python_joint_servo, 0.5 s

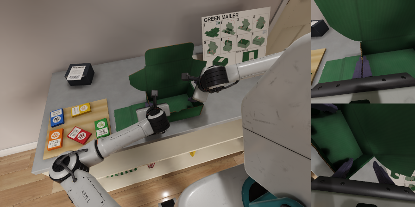R joints 129 22 -119 109 -94 70 32, 530 -108 81, 54 -12 -83, 64 -58 50, 80. L joints 75 37 -79 122 -150 88 79, 559 113 27, 78 -3 -62, -3 -100 0, 2. Torso joints 208. Base. Camera 98 195 624, 60 -16 -78, -29 -96 -3
right.servo_j([2.250, 0.385, -2.071, 1.899, -1.639, 1.225, 0.564])
right.gripper.move(0.080)
left.servo_j([1.315, 0.651, -1.384, 2.128, -2.616, 1.529, 1.371])
left.gripper.move(0.002)
torso.move(0.208)
base.move(0.000, 0.000, 0.000)

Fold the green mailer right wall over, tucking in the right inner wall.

right.servo_j([2.274, 0.372, -2.108, 1.938, -1.673, 1.205, 0.167])
left.servo_j([1.312, 0.653, -1.389, 2.128, -2.627, 1.524, 1.372])
left.gripper.move(0.000)
torso.move(0.207)
